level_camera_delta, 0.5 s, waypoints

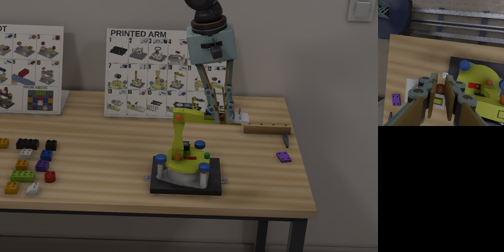R 116 775 1492, 19 98 -3, -98 19 1, 14. Base. Camera 1813, 2 48 88, 100 -4 0

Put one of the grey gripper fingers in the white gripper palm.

R500496500500500500515 B500500500
